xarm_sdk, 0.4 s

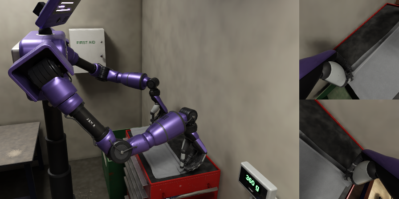R 770 -359 98, -47 -14 -87, 88 0 -48, 0, tips 27 75 218, 38 95 222, 7 91 220, -22 88 213, -48 91 191. L 754 220 106, -48 -4 -88, -86 20 46, 0, tips 28 -78 215, 38 -101 220, 7 -93 218, -22 -93 213, -48 -96 191. Camera 160 -1558 1049, 28 89 -36, 95 -30 1
right.set_servo_cartesian([770.4, -359.3, 97.7, -151.1, 7.3, 94.0])
right.set_gripper_position(0)
right.move_thumb(26.6, 75.3, 217.9)
right.move_index(38.1, 94.5, 221.7)
right.move_middle(6.8, 91.1, 220.1)
right.move_ring(-22.0, 87.8, 212.8)
right.move_little(-48.5, 91.2, 191.3)
left.set_servo_cartesian([754.1, 219.8, 106.4, 152.1, -7.7, -99.3])
left.set_gripper_position(0)
left.move_thumb(27.7, -77.9, 214.8)
left.move_index(38.2, -101.3, 220.3)
left.move_middle(7.5, -93.5, 218.2)
left.move_ring(-21.8, -93.0, 212.6)
left.move_little(-48.5, -96.1, 191.0)

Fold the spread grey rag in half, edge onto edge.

right.set_servo_cartesian([769.9, -358.0, 98.5, -152.9, 7.1, 93.8])
right.move_thumb(30.1, 109.3, 203.8)
right.move_index(34.4, 70.1, 212.0)
right.move_middle(7.8, 80.3, 214.5)
right.move_ring(-22.0, 88.2, 212.9)
right.move_little(-48.4, 91.7, 191.3)
left.set_servo_cartesian([754.0, 221.7, 106.7, 153.5, -6.8, -98.9])
left.move_thumb(30.1, -100.5, 205.6)
left.move_index(35.8, -81.8, 213.4)
left.move_middle(7.9, -87.8, 215.7)
left.move_ring(-21.8, -91.9, 212.6)
left.move_little(-48.4, -95.5, 191.0)
